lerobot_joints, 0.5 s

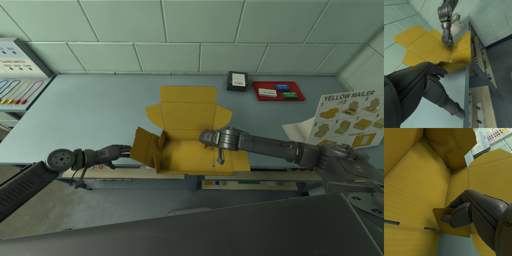R joints 35 48 -74 116 21 -51 12, 433 -119 844, 26 -22 -94, 53 85 -5, 0, tips 14 33 104, 18 43 106, 5 42 105, -11 40 102, -23 40 92. L joints -10 67 -19 112 104 -40 -67, 371 248 881, 10 -22 -97, -37 90 -24, 81, tips 13 10 103, 18 -89 104, 3 -90 105, -11 -90 102, -24 -88 86. Torso joints 800. Base. Head -7 56. Camera 123 -8 1458, 55 -7 -83, -12 -99 0
{"right_j1.pos": 35.4, "right_j2.pos": 48.2, "right_j3.pos": -74.0, "right_j4.pos": 116.0, "right_j5.pos": 20.7, "right_j6.pos": -51.1, "right_j7.pos": 11.7, "right_grip.pos": 0, "right_thumb_x.pos": 14.3, "right_thumb_y.pos": 33.4, "right_thumb_z.pos": 104.0, "right_index_x.pos": 18.2, "right_index_y.pos": 43.2, "right_index_z.pos": 105.9, "right_middle_x.pos": 5.3, "right_middle_y.pos": 41.9, "right_middle_z.pos": 104.5, "right_ring_x.pos": -10.6, "right_ring_y.pos": 39.5, "right_ring_z.pos": 102.4, "right_little_x.pos": -22.8, "right_little_y.pos": 40.3, "right_little_z.pos": 92.1, "left_j1.pos": -9.6, "left_j2.pos": 66.8, "left_j3.pos": -19.4, "left_j4.pos": 111.8, "left_j5.pos": 104.1, "left_j6.pos": -40.3, "left_j7.pos": -66.8, "left_grip.pos": 100, "left_thumb_x.pos": 12.9, "left_thumb_y.pos": 10.2, "left_thumb_z.pos": 103.3, "left_index_x.pos": 17.5, "left_index_y.pos": -89.2, "left_index_z.pos": 104.2, "left_middle_x.pos": 3.5, "left_middle_y.pos": -89.5, "left_middle_z.pos": 105.1, "left_ring_x.pos": -10.9, "left_ring_y.pos": -89.7, "left_ring_z.pos": 102.4, "left_little_x.pos": -23.7, "left_little_y.pos": -87.9, "left_little_z.pos": 85.7, "t1.pos": 800.2, "forward.pos": 0.0, "left.pos": 0.0, "turn_left.pos": 0.0, "pan.pos": -6.9, "tilt.pos": 56.4}

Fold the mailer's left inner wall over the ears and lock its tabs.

{"right_j1.pos": 33.8, "right_j2.pos": 47.1, "right_j3.pos": -73.2, "right_j4.pos": 116.2, "right_j5.pos": 16.6, "right_j6.pos": -53.1, "right_j7.pos": 14.3, "right_grip.pos": 0, "right_thumb_x.pos": 17.3, "right_thumb_y.pos": 67.4, "right_thumb_z.pos": 84.0, "right_index_x.pos": 15.0, "right_index_y.pos": 20.9, "right_index_z.pos": 94.1, "right_middle_x.pos": 4.3, "right_middle_y.pos": 33.8, "right_middle_z.pos": 100.1, "right_ring_x.pos": -9.1, "right_ring_y.pos": 33.7, "right_ring_z.pos": 99.6, "right_little_x.pos": -22.8, "right_little_y.pos": 40.2, "right_little_z.pos": 92.0, "left_j1.pos": -9.5, "left_j2.pos": 66.8, "left_j3.pos": -19.4, "left_j4.pos": 111.8, "left_j5.pos": 104.1, "left_j6.pos": -40.3, "left_j7.pos": -66.8, "left_grip.pos": 100, "left_thumb_x.pos": 12.8, "left_thumb_y.pos": 10.2, "left_thumb_z.pos": 103.4, "left_index_x.pos": 17.2, "left_index_y.pos": -89.3, "left_index_z.pos": 104.3, "left_middle_x.pos": 3.5, "left_middle_y.pos": -89.0, "left_middle_z.pos": 105.0, "left_ring_x.pos": -11.0, "left_ring_y.pos": -89.5, "left_ring_z.pos": 102.5, "left_little_x.pos": -23.2, "left_little_y.pos": -88.3, "left_little_z.pos": 85.6, "t1.pos": 800.2, "forward.pos": 0.0, "left.pos": 0.1, "turn_left.pos": 0.0, "pan.pos": -6.9, "tilt.pos": 56.4}
